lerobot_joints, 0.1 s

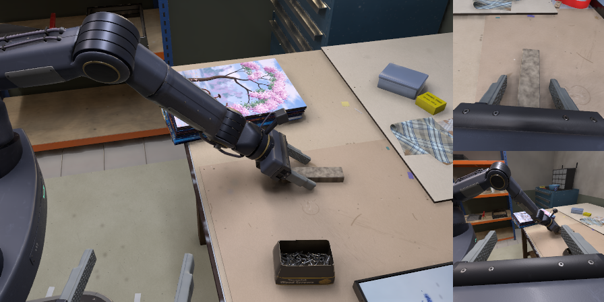R joints 62 21 14 106 50 95 37, 366 -307 291, 31 95 -7, 95 -31 6, 110. L joints -30 83 -43 72 156 21 46, 739 60 18, 80 -17 -57, -21 -98 0, 72. Torso joints 531. Camera 402 -640 753, 16 73 -67, 98 -21 0
{"right_j1.pos": 61.8, "right_j2.pos": 21.4, "right_j3.pos": 13.6, "right_j4.pos": 105.5, "right_j5.pos": 50.2, "right_j6.pos": 95.3, "right_j7.pos": 36.7, "right_grip.pos": 100, "left_j1.pos": -29.6, "left_j2.pos": 83.4, "left_j3.pos": -43.3, "left_j4.pos": 71.7, "left_j5.pos": 156.0, "left_j6.pos": 21.4, "left_j7.pos": 46.3, "left_grip.pos": 65, "t1.pos": 530.8}

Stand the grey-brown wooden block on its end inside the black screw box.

{"right_j1.pos": 61.7, "right_j2.pos": 21.4, "right_j3.pos": 13.6, "right_j4.pos": 105.5, "right_j5.pos": 50.2, "right_j6.pos": 95.3, "right_j7.pos": 36.7, "right_grip.pos": 100, "left_j1.pos": -29.5, "left_j2.pos": 83.3, "left_j3.pos": -43.2, "left_j4.pos": 71.7, "left_j5.pos": 155.8, "left_j6.pos": 21.2, "left_j7.pos": 46.3, "left_grip.pos": 29, "t1.pos": 530.8}
